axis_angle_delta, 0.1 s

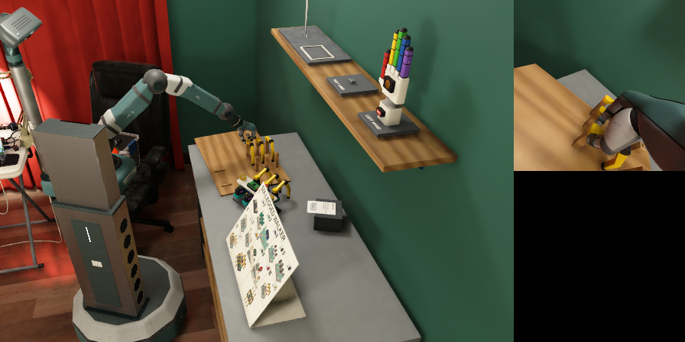R 503 -510 101, 9 4 -99, 53 -85 2, 5, tips 15 32 124, 16 60 126, 6 44 71. Base. Camera -1314 -981 1258, 79 19 -58, 23 -97 0

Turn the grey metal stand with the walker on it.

position: 0.0 0.0 0.0; gripper: 0.0; thumb: 0.3 2.8 -1.2; index: 0.5 -3.1 -1.5; middle: 0.0 0.0 -0.4
base: 0.0 0.0 0.0
